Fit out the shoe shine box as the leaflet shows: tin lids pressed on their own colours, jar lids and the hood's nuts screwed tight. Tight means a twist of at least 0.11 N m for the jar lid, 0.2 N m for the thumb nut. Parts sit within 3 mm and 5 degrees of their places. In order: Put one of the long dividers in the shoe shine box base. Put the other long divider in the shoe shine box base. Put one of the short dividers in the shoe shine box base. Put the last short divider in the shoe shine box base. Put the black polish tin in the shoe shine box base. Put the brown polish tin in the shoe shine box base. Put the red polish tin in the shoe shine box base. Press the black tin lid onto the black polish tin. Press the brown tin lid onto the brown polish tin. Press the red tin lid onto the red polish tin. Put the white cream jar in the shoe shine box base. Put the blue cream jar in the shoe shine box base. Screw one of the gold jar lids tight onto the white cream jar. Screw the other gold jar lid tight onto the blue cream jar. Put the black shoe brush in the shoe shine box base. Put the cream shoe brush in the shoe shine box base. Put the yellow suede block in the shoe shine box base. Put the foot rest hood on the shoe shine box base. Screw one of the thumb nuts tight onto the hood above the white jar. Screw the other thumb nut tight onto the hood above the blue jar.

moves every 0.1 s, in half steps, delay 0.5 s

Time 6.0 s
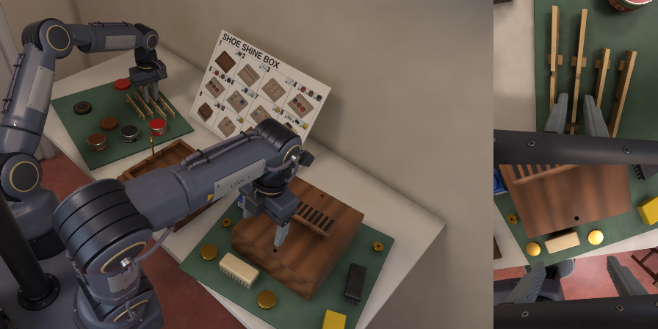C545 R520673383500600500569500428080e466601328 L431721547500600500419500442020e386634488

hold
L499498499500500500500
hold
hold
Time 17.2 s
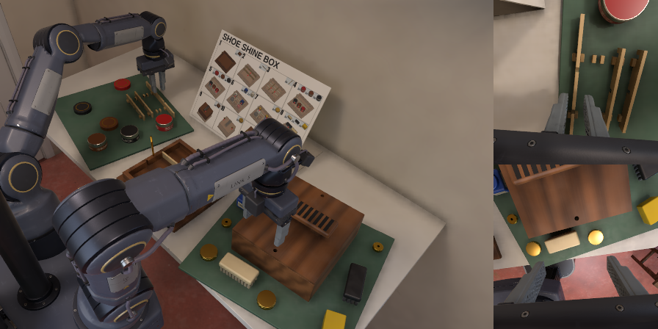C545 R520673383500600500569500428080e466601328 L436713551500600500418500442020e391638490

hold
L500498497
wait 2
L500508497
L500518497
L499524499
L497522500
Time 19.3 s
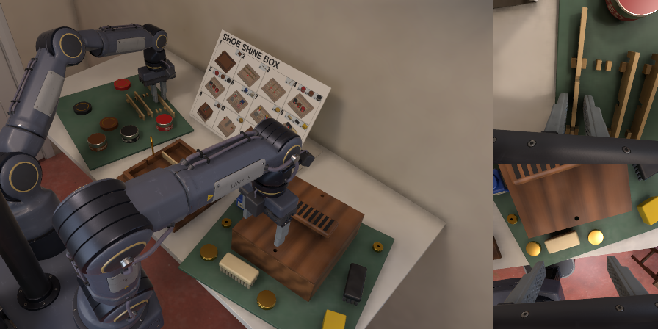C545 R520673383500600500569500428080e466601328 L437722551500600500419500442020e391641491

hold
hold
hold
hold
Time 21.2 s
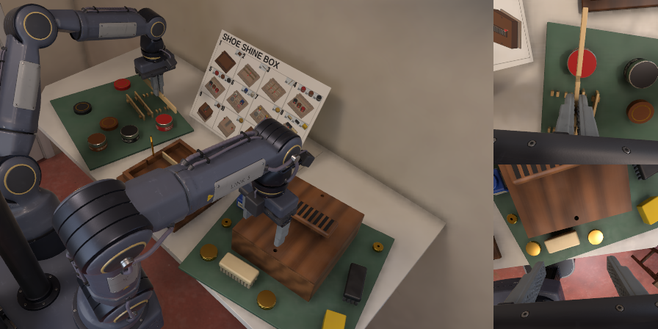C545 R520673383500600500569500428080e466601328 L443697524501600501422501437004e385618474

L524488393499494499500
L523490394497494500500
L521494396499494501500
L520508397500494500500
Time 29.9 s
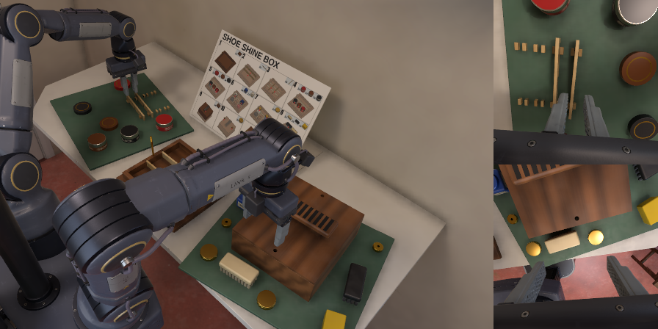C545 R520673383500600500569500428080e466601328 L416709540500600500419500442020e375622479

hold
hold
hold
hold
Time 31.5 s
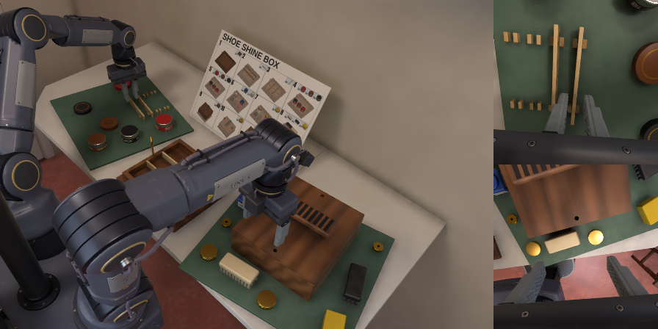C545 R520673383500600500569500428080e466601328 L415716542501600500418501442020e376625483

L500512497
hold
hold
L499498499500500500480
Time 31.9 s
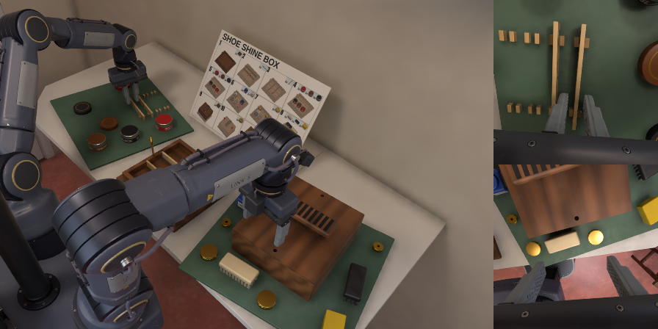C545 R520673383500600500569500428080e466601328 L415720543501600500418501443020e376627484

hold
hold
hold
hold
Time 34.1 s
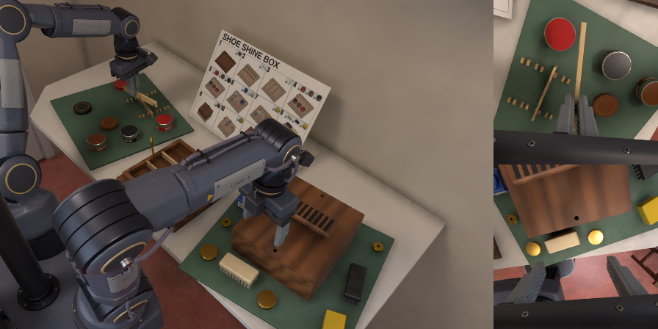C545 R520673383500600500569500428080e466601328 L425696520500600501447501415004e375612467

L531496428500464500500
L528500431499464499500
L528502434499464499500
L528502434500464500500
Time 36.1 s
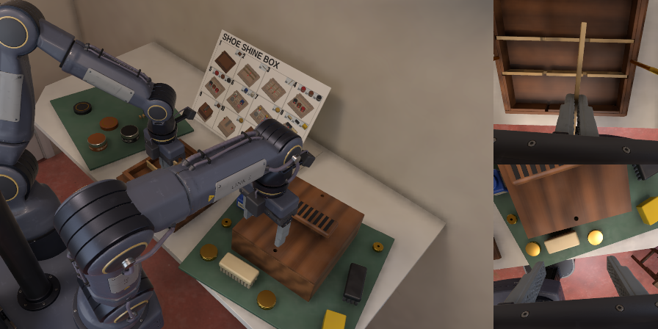C545 R520673383500600500569500428080e466601328 L460705446499600501570501429004e394603446

L497502500
hold
hold
hold
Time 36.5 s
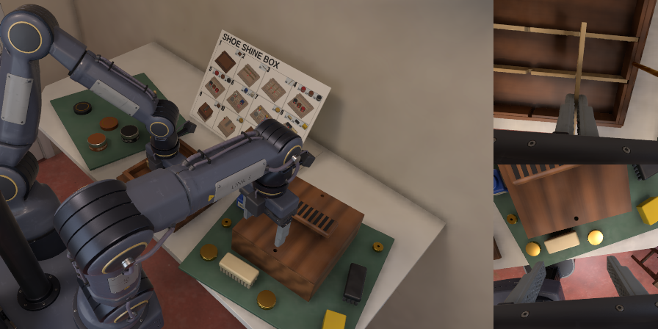C545 R520673383500600500569500428080e466601328 L461713444499600501574501432004e400605445

hold
L497500500
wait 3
L497504506
L497508508
L497508506
L500506500
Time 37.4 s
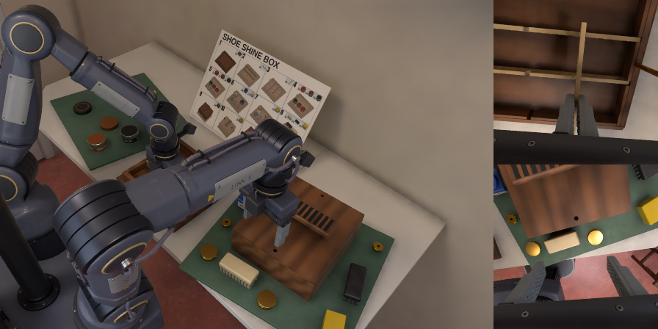C545 R520673383500600500569500428080e466601328 L461714444500600501574501432004e401605446

L503504494
L506502492
L500502494
L493504501500500497500
L496502499
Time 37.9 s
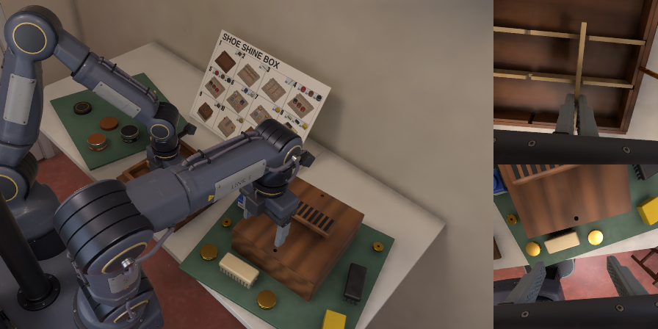C545 R520673383500600500569500428080e466601328 L461715445499600501574501432004e402606446

L500502494
L500502497
L499500501
L496500501
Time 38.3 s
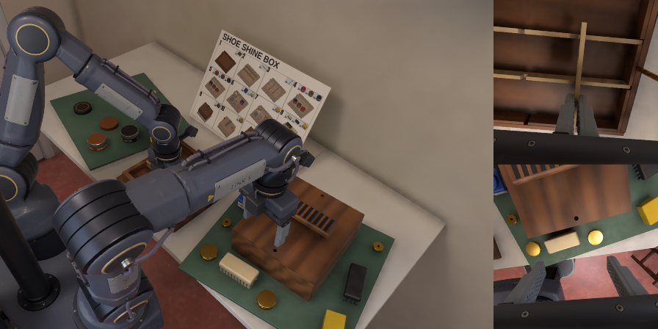C545 R520673383500600500569500428080e466601328 L462716444499600501573501432004e403606446

hold
hold
hold
L499502501
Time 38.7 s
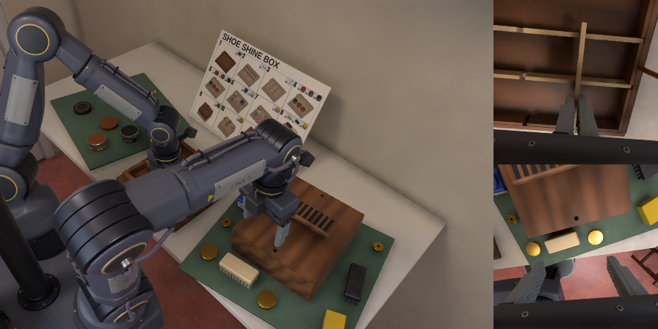C545 R520673383500600500569500428080e466601328 L462717444500600501573500432004e403606446

L501506501
L496508499
L492506494
L496504499
L503504503
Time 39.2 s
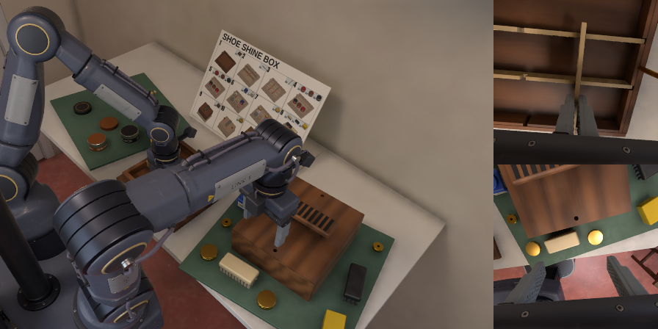C545 R520673383500600500569500428080e466601328 L462717444500600501573500432004e403606446

L500504503
L496504499
L496508499
L497508500
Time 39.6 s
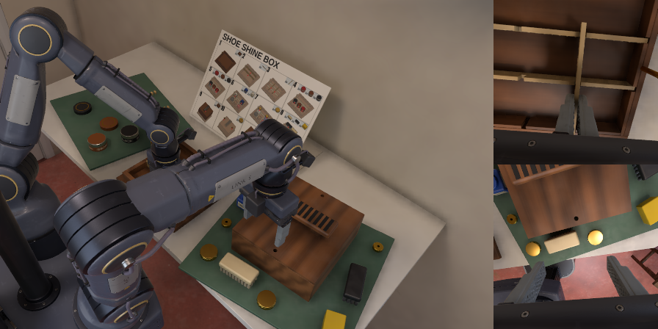C545 R520673383500600500569500428080e466601328 L462719444500600501574500432004e404606446

L497504500
hold
hold
L497500500500500500515
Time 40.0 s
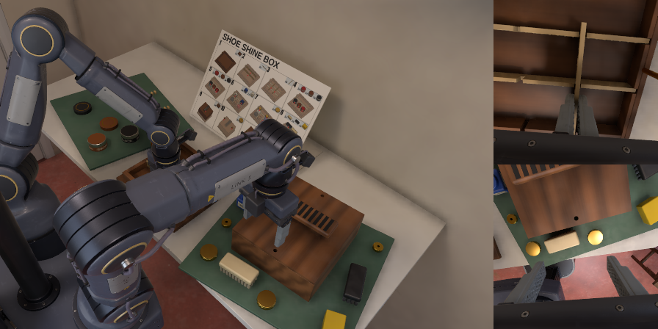C545 R520673383500600500569500428080e466601328 L462720444500600501573500432004e405607446

L497500500500500500513
hold
hold
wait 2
L499498499
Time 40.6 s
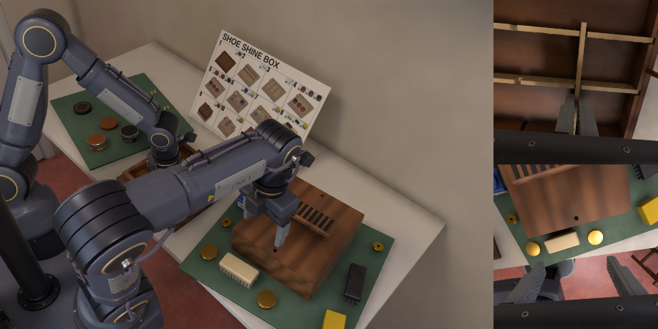C545 R520673383500600500569500428080e466601328 L462721444500600501574500432004e405607447

hold
hold
hold
L497482500
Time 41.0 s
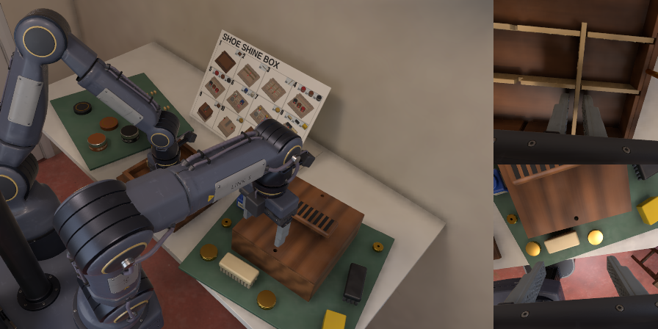C545 R520673383500600500569500428080e466601328 L462721444500600501574500432017e405607447

L497460503500502500500
L494440511500506500500
L488428522500512500503
L480424539500520500500
L471430556500528500500
L469440569500534500500
L471454573500536500500
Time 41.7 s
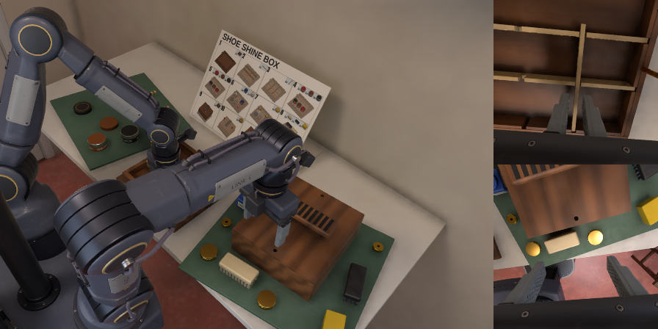C545 R520673383500600500569500428080e466601328 L462717444500600501573500432017e403606446

L471468570500536503500
L469474569501536501500
L469482572500536500500
L469490572500536500500
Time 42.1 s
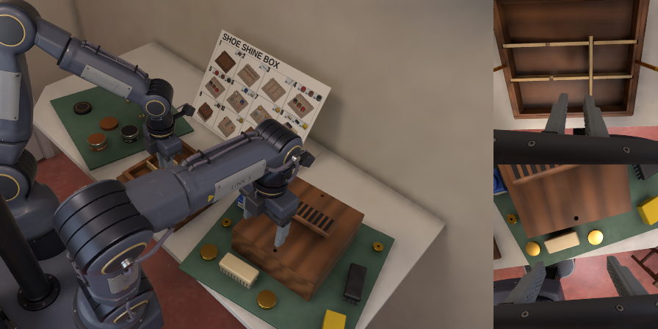C545 R520673383500600500569500428080e466601328 L458702452500600501562500422020e390603448

L472498572501536501500
L475502569501536501500
L475504569500536500500
L472506572501536499500
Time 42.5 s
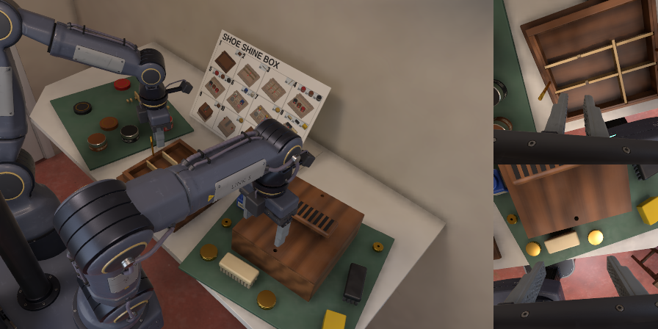C545 R520673383500600500569500428080e466601328 L452693468500600500539500408020e382603451

L472506572501536499500
L472508572501536501500
L471510573501536501500
L471512576500536500500
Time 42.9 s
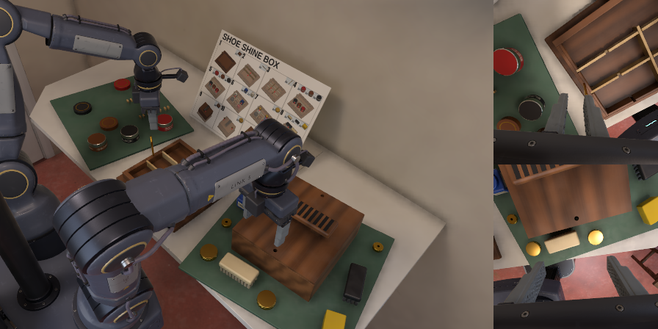C545 R520673383500600500569500428080e466601328 L446693484500600500512500401020e379605455

L471512576500536500500
L472512572501536499500
L474512568501536499500
L475512569501536499500
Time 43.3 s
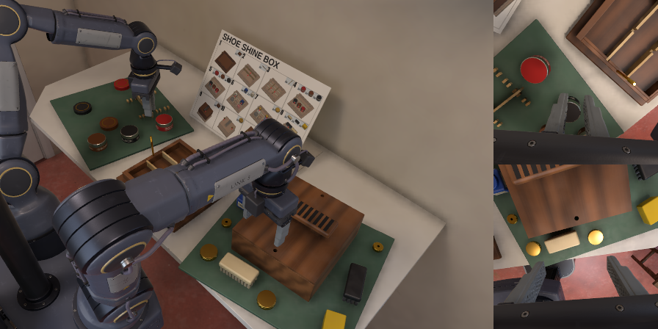C545 R520673383500600500569500428080e466601328 L440694500500600500485500401020e379607460

L472516572500536500500
L466522574501536501500
L465528570503536500500
L467530566501534499500
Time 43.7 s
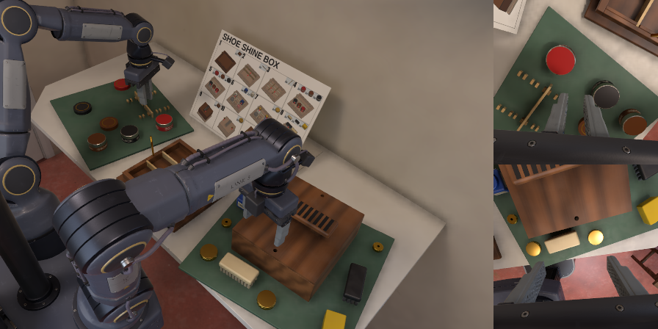C545 R520673383500600500569500428080e466601328 L434697517500600500459500409020e379612468

L472534555500528500500
L481538544500522500500
L490538527501514499500
L494536511503508500500
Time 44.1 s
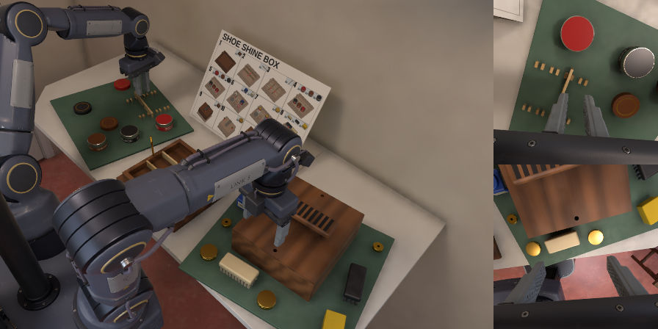C545 R520673383500600500569500428080e466601328 L428701533500600500436500424020e379619476

L497528503
L500520497500500500500
L500510497
hold
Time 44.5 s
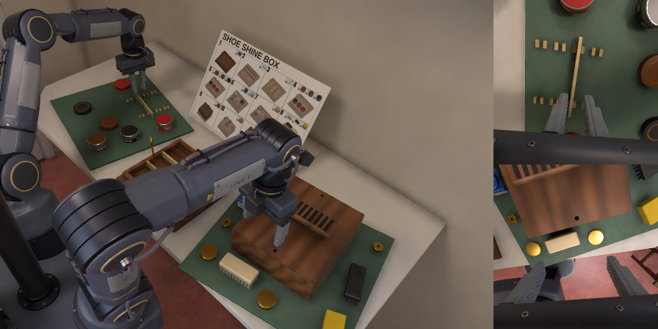C545 R520673383500600500569500428080e466601328 L422709545500600499420500439020e379627484

hold
hold
hold
hold
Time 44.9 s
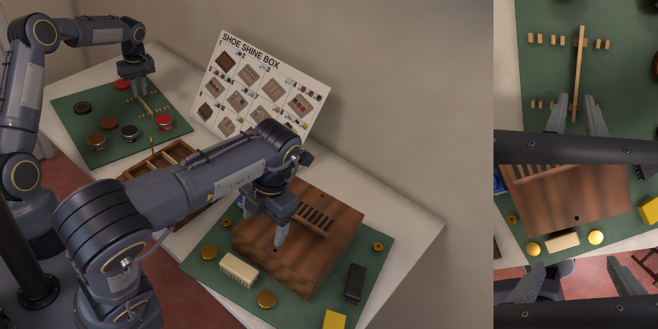C545 R520673383500600500569500428080e466601328 L421716547500600500418500442020e380630486

L500496497
hold
L500498497
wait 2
L499506499
L497512500
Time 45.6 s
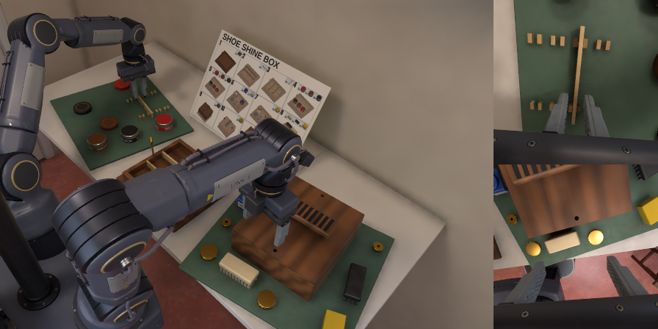C545 R520673383500600500569500428080e466601328 L421716547500600500418500442020e380630486

L497512500
L499510499
L500514497
L500518497
L499514499
L499508499
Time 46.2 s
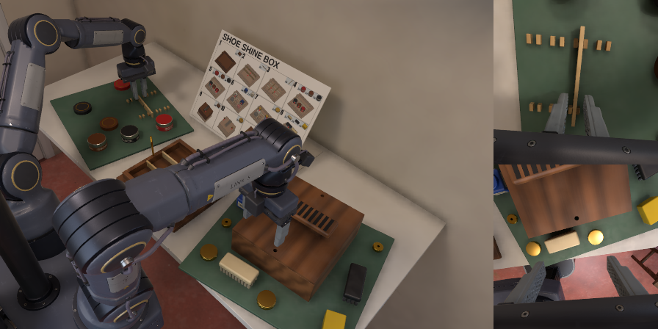C545 R520673383500600500569500428080e466601328 L421717547500600500418500442020e380631487

L499504499
hold
hold
L499498499500500500480
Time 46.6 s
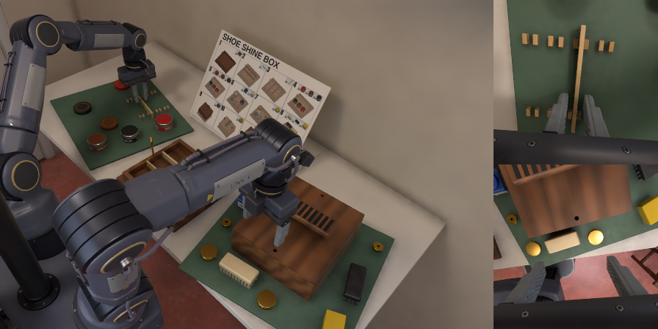C545 R520673383500600500569500428080e466601328 L421721547500600500418500442020e380632488

hold
hold
hold
hold
hold
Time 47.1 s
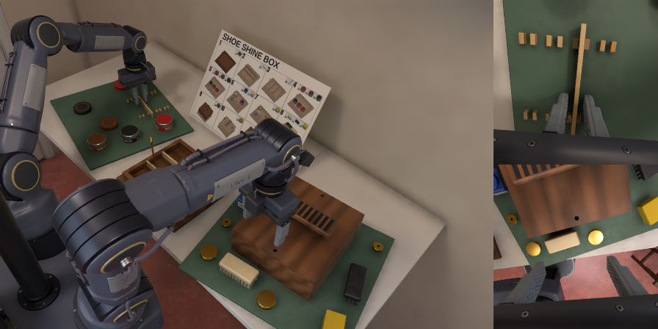C545 R520673383500600500569500428080e466601328 L421722547500600500418500442020e380633488

hold
hold
L499480499
L500458497
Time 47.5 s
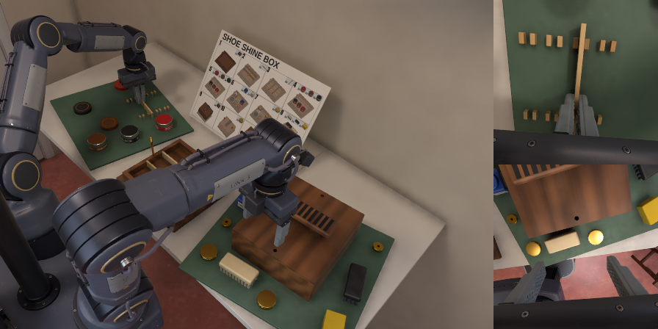C545 R520673383500600500569500428080e466601328 L421722547500600500418500442004e380633488

L506438486501492499500
L512430466500482500500
L518428444500470500500
L521438427500458500500
L524448413499450501500
L527458404499448501500
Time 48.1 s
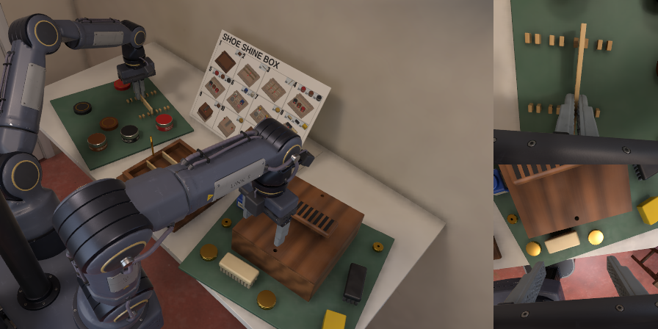C545 R520673383500600500569500428080e466601328 L421717547500600500419500441004e380631487

L530464401500446500500
L530468401499444499500
L528476397497442500500
L528482391499442501500
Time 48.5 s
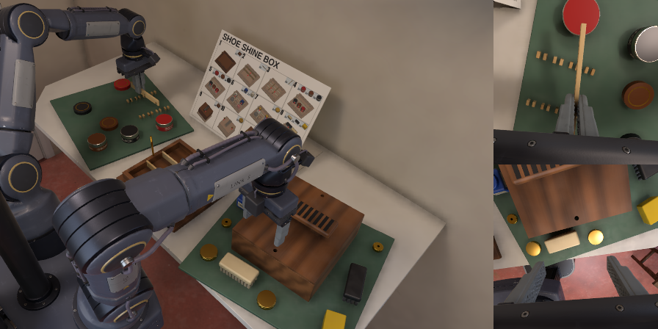C545 R520673383500600500569500428080e466601328 L427701531500600501441501419004e378617474

L531484392500442500500
L531486392499440499500
L527492393499440499500
L527500393499442499500
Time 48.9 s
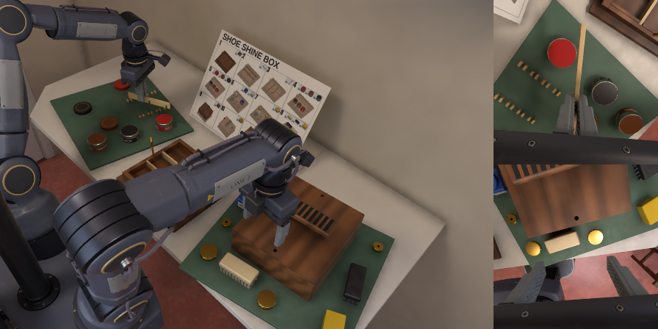C545 R520673383500600500569500428080e466601328 L433695512500600501474501403004e377610465

L527510396499444499500
L527522401497444500500
L522534417497452500500
L517544431500460500500
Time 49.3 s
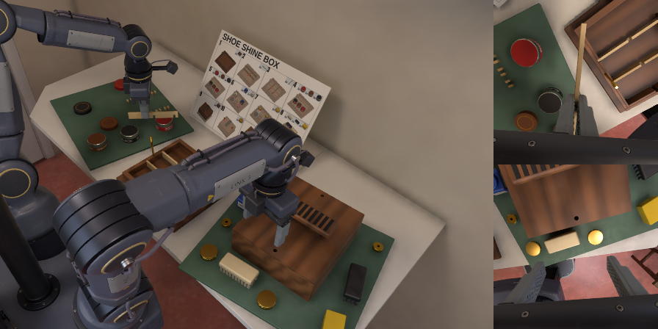C545 R520673383500600500569500428080e466601328 L440692489500600501518501402004e375604455

L512552446500468500500
L510554462499478499500
L507548479499488499500
L503542492
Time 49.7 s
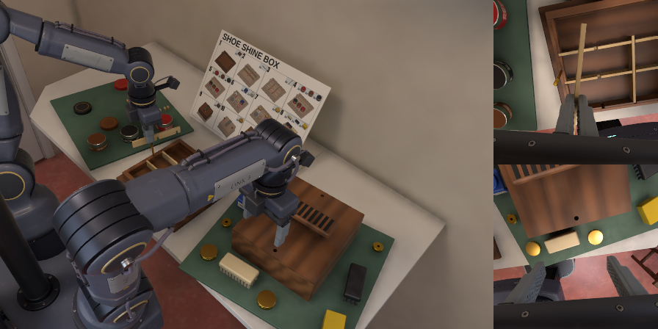C545 R520673383500600500569500428080e466601328 L446696467500600500557500418004e377602450

L500532497
L497524497
L496512499
L497502500
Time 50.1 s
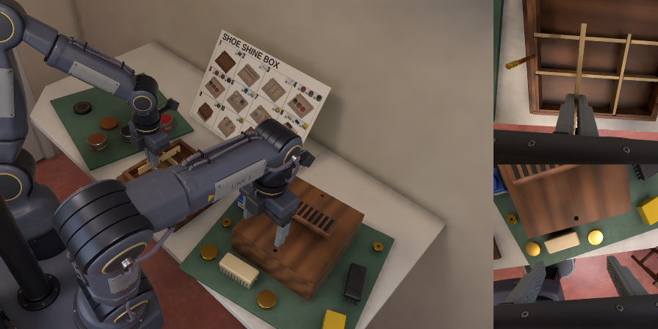C545 R520673383500600500569500428080e466601328 L449707456500600500573500431004e385602449

hold
hold
hold
hold
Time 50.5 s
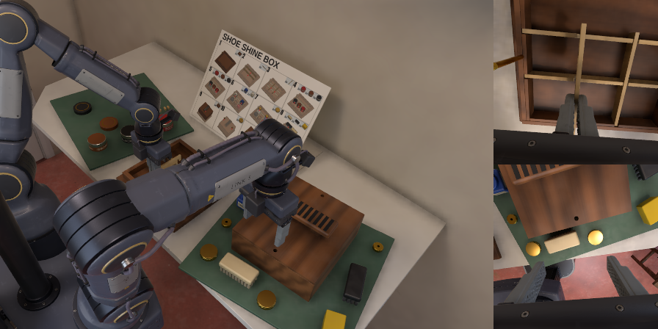C545 R520673383500600500569500428080e466601328 L449714456500600500573500432004e390604450

hold
L497500500
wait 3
L496502501
L493506504501498499500
L496508504
L499504501
L504502496
L506502492
